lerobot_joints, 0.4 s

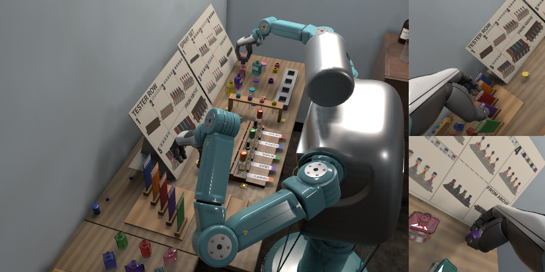R joints 101 75 -95 53 103 -46 -14, 566 -665 49, 0 0 -100, 98 -22 0, 15, tips 15 32 125, 24 61 126, 7 62 125. L joints 86 52 -32 132 74 -111 52, 464 232 237, 0 0 -100, -98 17 0, 42, tips 15 -19 124, 24 -75 126, 6 -75 125. Torso joints 174. Base. Camera 148 934 1030, 27 -69 -67, -93 -36 0
{"right_j1.pos": 100.9, "right_j2.pos": 75.2, "right_j3.pos": -95.4, "right_j4.pos": 52.9, "right_j5.pos": 103.3, "right_j6.pos": -45.7, "right_j7.pos": -13.8, "right_grip.pos": 16, "right_thumb_x.pos": 15.2, "right_thumb_y.pos": 31.9, "right_thumb_z.pos": 124.7, "right_index_x.pos": 23.6, "right_index_y.pos": 61.4, "right_index_z.pos": 125.5, "right_middle_x.pos": 6.7, "right_middle_y.pos": 62.5, "right_middle_z.pos": 125.5, "left_j1.pos": 85.8, "left_j2.pos": 51.9, "left_j3.pos": -32.1, "left_j4.pos": 131.7, "left_j5.pos": 74.4, "left_j6.pos": -110.9, "left_j7.pos": 52.1, "left_grip.pos": 43, "left_thumb_x.pos": 15.2, "left_thumb_y.pos": -18.5, "left_thumb_z.pos": 124.2, "left_index_x.pos": 23.7, "left_index_y.pos": -75.1, "left_index_z.pos": 125.7, "left_middle_x.pos": 6.1, "left_middle_y.pos": -75.2, "left_middle_z.pos": 125.2, "t1.pos": 174.0, "forward.pos": 0.0, "left.pos": 0.0, "turn_left.pos": 0.0}

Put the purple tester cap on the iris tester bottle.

{"right_j1.pos": 108.0, "right_j2.pos": 81.3, "right_j3.pos": -89.5, "right_j4.pos": 66.5, "right_j5.pos": 101.3, "right_j6.pos": -58.3, "right_j7.pos": -20.2, "right_grip.pos": 0, "right_thumb_x.pos": 15.9, "right_thumb_y.pos": 39.4, "right_thumb_z.pos": 122.9, "right_index_x.pos": 22.8, "right_index_y.pos": 57.5, "right_index_z.pos": 124.5, "right_middle_x.pos": 6.6, "right_middle_y.pos": 57.7, "right_middle_z.pos": 123.6, "left_j1.pos": 85.8, "left_j2.pos": 51.9, "left_j3.pos": -32.1, "left_j4.pos": 131.7, "left_j5.pos": 74.4, "left_j6.pos": -110.9, "left_j7.pos": 52.1, "left_grip.pos": 43, "left_thumb_x.pos": 15.1, "left_thumb_y.pos": -18.6, "left_thumb_z.pos": 124.2, "left_index_x.pos": 23.7, "left_index_y.pos": -74.8, "left_index_z.pos": 125.6, "left_middle_x.pos": 6.1, "left_middle_y.pos": -75.3, "left_middle_z.pos": 125.2, "t1.pos": 174.1, "forward.pos": 0.0, "left.pos": 0.0, "turn_left.pos": 0.0}
